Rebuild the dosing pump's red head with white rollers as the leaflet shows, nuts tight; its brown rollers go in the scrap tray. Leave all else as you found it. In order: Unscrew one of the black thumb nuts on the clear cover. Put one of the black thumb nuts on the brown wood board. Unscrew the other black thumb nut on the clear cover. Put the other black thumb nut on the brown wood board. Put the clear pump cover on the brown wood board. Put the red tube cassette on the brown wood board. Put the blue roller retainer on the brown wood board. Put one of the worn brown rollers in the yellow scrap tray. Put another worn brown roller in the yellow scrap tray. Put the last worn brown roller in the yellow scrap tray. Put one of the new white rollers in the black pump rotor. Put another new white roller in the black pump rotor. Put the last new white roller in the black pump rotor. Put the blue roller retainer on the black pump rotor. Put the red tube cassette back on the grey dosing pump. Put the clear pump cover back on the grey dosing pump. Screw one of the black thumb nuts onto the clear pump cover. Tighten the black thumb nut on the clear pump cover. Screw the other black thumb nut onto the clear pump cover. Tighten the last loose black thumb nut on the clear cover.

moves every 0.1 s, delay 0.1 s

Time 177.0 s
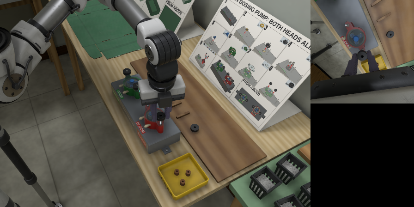C547 R503644375499600501598501520026e451580448

hold
R501504500
R502508501
hold
R501505500
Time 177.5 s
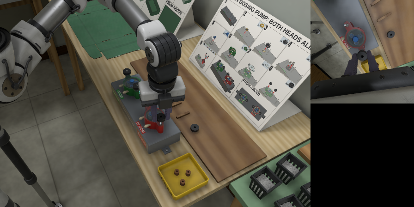C547 R503645375499600501598501520026e452580448

hold
hold
R501505501
R500505502
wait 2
R500503502
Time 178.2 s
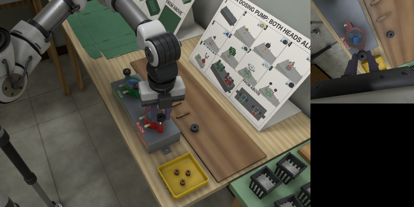C547 R503645375499600500598501520026e451580448

R500501502
R500499501
R500501501
R501502501
hold
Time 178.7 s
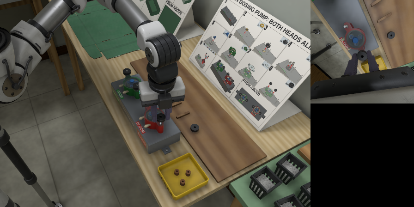C547 R503646375499600500598501520026e451581449

hold
R500504501
R500507500500503499500
R500506500500522500500
R500502501500543500500
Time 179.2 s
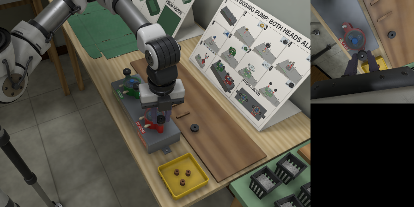C547 R503648375499600500599501514026e451581449

R500502501500553500500e504518504
R500502501500555500500
R500502501500555500500
R500501501500555500500
R500501501500555500500e503518503
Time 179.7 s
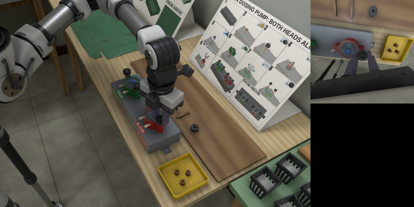C547 R503648375500600501567501425026e453589450

R499501501500555500500
R499501502500555500500
R499501502500555500500
R499501502500554500500
R500501502500554500500
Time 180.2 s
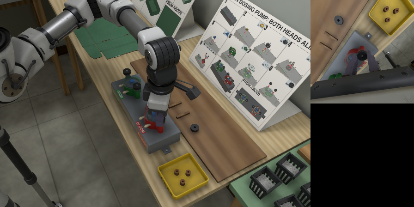C547 R503648376501600500471501404026e454597451

R500501502500555500500
R500501502500555500500e502513500
R500501502500555500500
R500501502500555500500
R500501502501555500500e501500499
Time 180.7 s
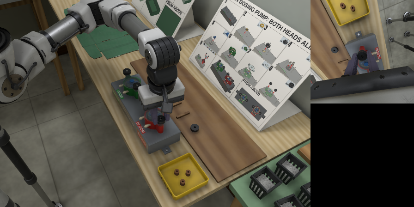C547 R504648375501600499403501475026e456603451

R500501502501555500500e498492501
R500502501500554500500
R501502501500554500500
R501502501500555500500
R500502501500555500500e498495501
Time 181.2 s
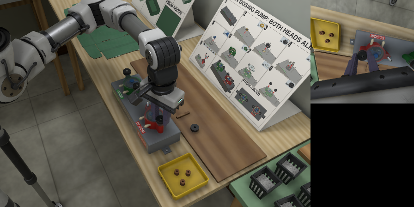C547 R504648375500600499428501570026e456603451

R500502501500555499500
R500502501500555500500
R500502500500555500500
R500501500500555500500
R500501500500555500500
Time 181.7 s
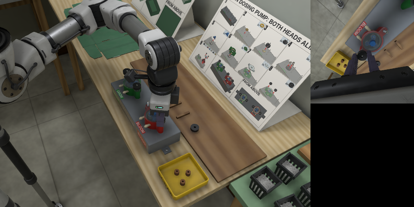C547 R503648375499600499523501597026e456604451

R500501501500551500514
R500500501500532500508
R500500501500512500500
hold
hold
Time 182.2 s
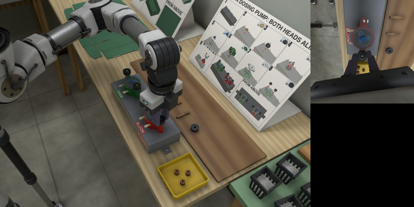C547 R503648375499600500573501568033e457607451

R500500500
R500500499500496500500
R500500500500477500500
R500500500500457500500
R500500500500447500500
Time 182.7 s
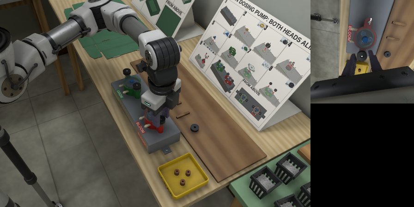C547 R503648375499600500555501583034e457607451

R500501500500445500500
R500501500500445500500
R500500500500445500500
R500500500500445500500
R500500500500445500500
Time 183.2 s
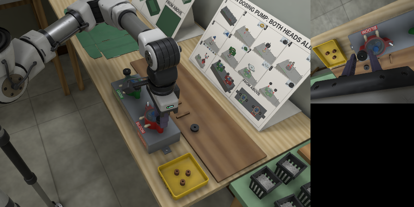C547 R503648375500600499456501590034e456601451

R499500500500445500500
R499500500499445500500
R500500501500446500500
R500500500500446500500
R500500500500445500500e498490499
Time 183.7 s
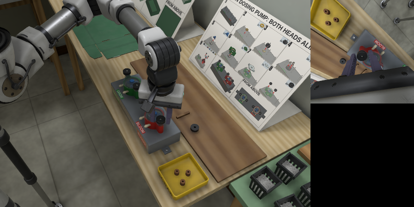C547 R504649375501600500400501509034e454594451

R500500500500445500500
R500500501500445500500
R500500500500445499500
R500499500500445499500
R500499500500446500500
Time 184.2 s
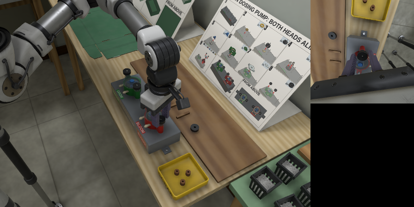C547 R503649376501600501442501418034e452587450

R501500500500446500500e498489497
R501500500500445500500e501502500
R500500500500445500500
R500501500500445500500e499495499
R499501500500445500500e500503501
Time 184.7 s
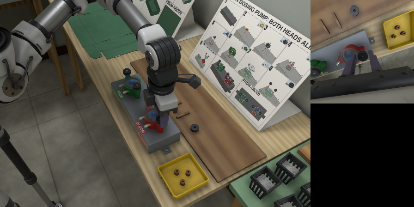C547 R503648376500600501541501409034e452582449

R500501500500445500500
R500500500500446500500e501502500
R500500500500446500500e501504501
R499501500500445500500
R499500500500448500485e497487496
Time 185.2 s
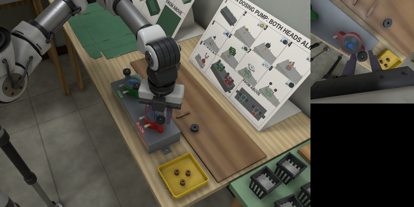C547 R503649376499600500599501488034e452582449

R500499499500467500500
R500500499500487500500
hold
hold
hold
hold
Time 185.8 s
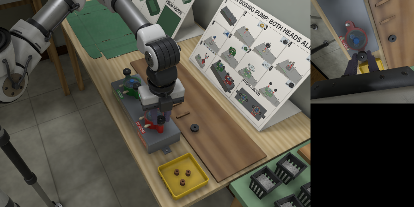C547 R503649375499600500596501529025e451578448

R499500500500523500492
R499500501500546500500
R499500501500555500500
R499500501500556500500
R499500500500556500500e504519504
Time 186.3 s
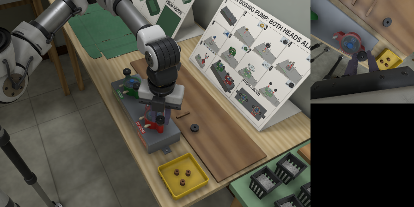C547 R503649375499600501594501466025e452583449

R500500500500556500500
R500499500500556500500
R500499500500556500500
R499499501500556500500
R499499501500555500500
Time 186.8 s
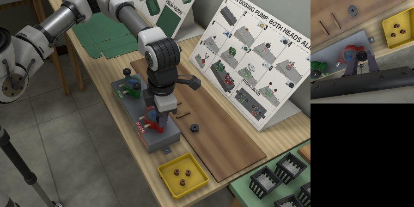C547 R503649376500600501517501402025e454592451

R499499501500555500500e503515501
R499499501500555500500
R499499501500555500500
R500499501500555500500
R500499501500555500500
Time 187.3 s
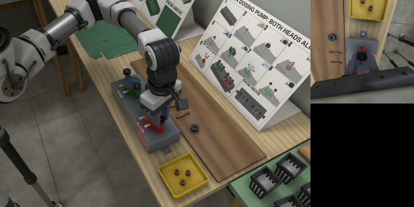C547 R504649375501600500424501435025e455599451

R500498501500555500500e503512499
R500499501500555500500
R500499501500555500500
R500499501500555500500e499490499
R500499501500555500500
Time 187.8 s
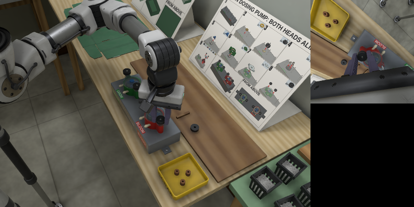C547 R504649375500600499406501533025e456605451

R500499501500555500500
R501499501500555500500
R501498501500555499500e501503499
R500498501500555499500e497490501
R501498502500555499500
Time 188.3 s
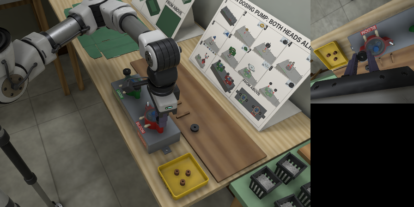C547 R503649375499600499481501598025e456604451

R501499502500555500500
R501499501500555500500
R501499501500551500514
R501499501500532500509
hold
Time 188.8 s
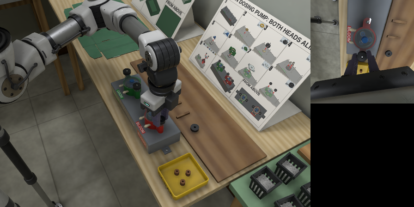C547 R503649375499600500571501571025e456605451

hold
hold
hold
R500500500500496500500
R500500500500477500500
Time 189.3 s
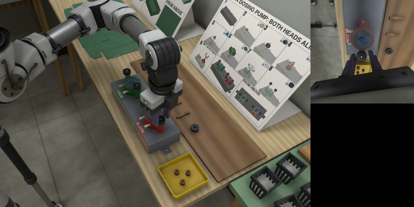C547 R503649375499600500573501569034e456606451

R499500499500456500500
R499500499500447500500
R500500500500446500500
R500500501500445500500
R500500500500445500500
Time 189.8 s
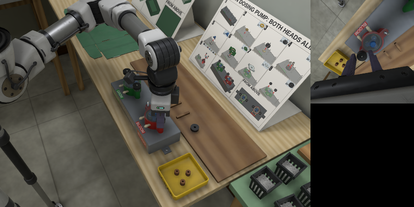C547 R503649375499600499497501600034e456602451

R500500500500445500500
R500499501500445500500
R500500500500445500500
R500500500500445500500e498491500
R500500500500446500500
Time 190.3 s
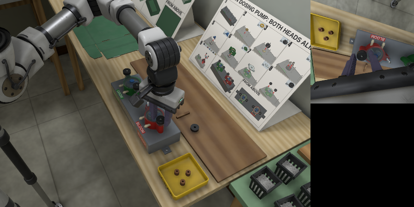C547 R504649375500600499412500548034e454595451

R500500500500446500500
R500500500500445499500
R500500500500445499500
R500500499499445500500
R500500500499445500500
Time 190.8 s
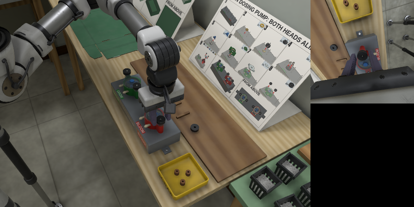C547 R504649376501600500414501449034e453588450

R500499500500445500500
R500499500500446500500e498488496
R500500500500446500500e501503500
R500500500500445500500
R500500499500445500500e500500500
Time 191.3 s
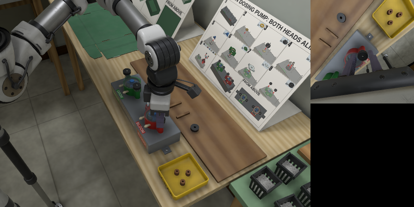C547 R503649376501600501500501400034e451583449

R499500500500445500500e500503501
R500501500500445500500
R500501500500445500500e501501500
R500500501500445500500e500502501
R500500501500446500500
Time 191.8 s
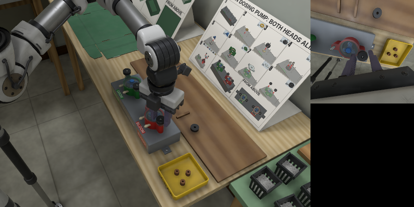C547 R503649376500600501586501450034e451582449

R500500500500446500500e497485495
R500499499500449500485
R500500500500467500500
R500501500500486500500
hold
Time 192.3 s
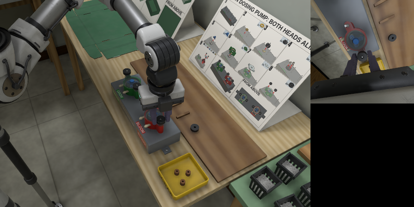C547 R503649375499600500596501528026e450576447

R500500500
hold
R500500500500501500492
hold
hold
R500500500500523500500
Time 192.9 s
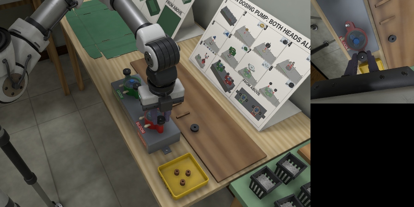C547 R503649375499600501596500529025e450576447

R500500501500546500500
R500500500500554501500e506522506
R500499500500555501500
R500499500500555500500
R500499500500555500500
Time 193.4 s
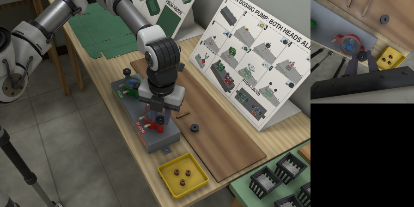C547 R503649376500600501589501455025e452584449

R500499500500555500500
R500499500500555500500
R500499501500555500500
R499499501500555500500
R499499501500555500500e503515501
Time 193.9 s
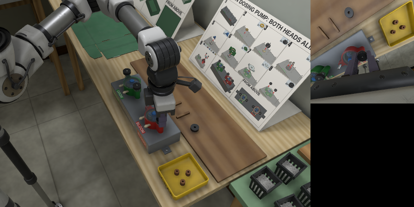C547 R504649376501600501507501400025e453591451

R499499501500555500500
R499499501500555500500
R499499501500555500500
R499499501500555500500
R500499501500555500500
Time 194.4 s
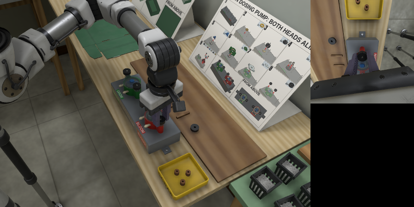C547 R504649375501600500417501444025e455598451

R500499501501555500500e503513500
R500499502501555500500
R500499502500555500500
R499499502500555500500e498492500
R499499502500555500500
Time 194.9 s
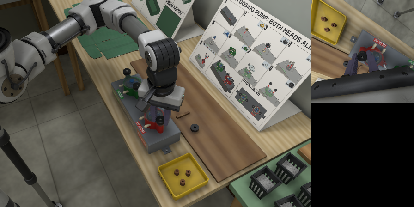C547 R503649375500600499410501543025e456605451

R500499502501555499500
R500499502501555499500
R500499501500555500500
R500499501500555500500e497491502
R500499501500555500500
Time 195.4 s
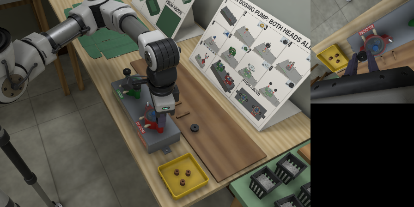C547 R503649375499600499492501600025e456606451

R500499501500554500500
R500498501500551500514
R500498501500532500509
R500498501500511500500
hold
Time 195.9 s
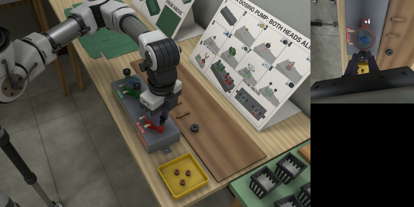C547 R503649375499600500572501569025e456605451

hold
R500501499500500500500
R500501499500496500500
R500500499500477500500
R500500500500457500500
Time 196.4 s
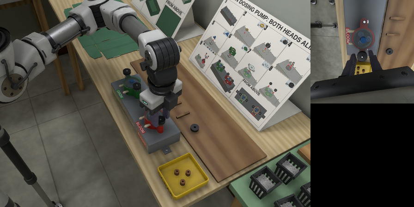C547 R503649375499600500572501570034e456605451

R500500500500447500500
R500500500500445500500
R500500500500445500500
R500500500500445500500
R500500500500445500500
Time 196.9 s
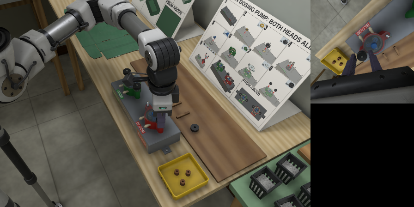C547 R503649375499600499486501599034e455600451

R501500500500445500500
R500500500500445500500
R500500500500445500500
R500500500500446499500
R500500500500446499500
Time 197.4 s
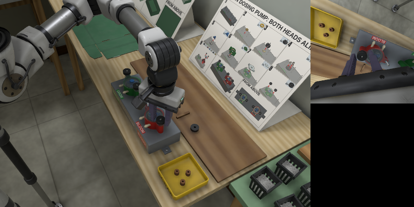C547 R504649375500600499408500538034e454593451

R499500500500445500500
R500500500499445500500
R500500500499445500500
R500499500500445500500
R500499500500445500500e499493498
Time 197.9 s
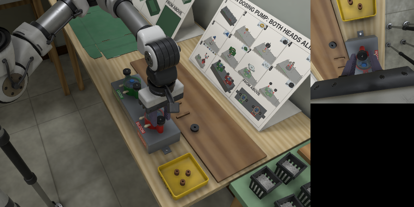C547 R503649375501600500420501440034e452585450

R500500500500446500500e500501500
R500500500500446500500
R499500500500445500500e500502501
R499500500500445500500e501504501
R501501500500445500500e500498499
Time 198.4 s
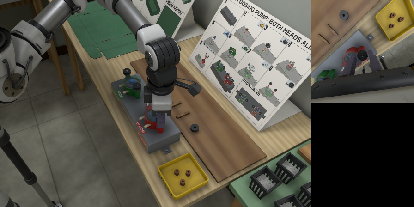C547 R503649376501600501511501401034e451582449

R501500500500445500500e501502500
R500499500500445500500
R500500500500445500500e501500499
R500500500500446500500e502505500
R500501500500446500500
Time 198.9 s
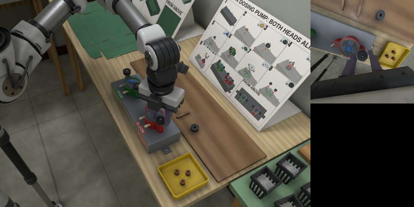C547 R503649376500600501591501459034e451582449

R500501500500449500485
R500500500500467500500
R500499500500487500500
R500500500500497500500
hold
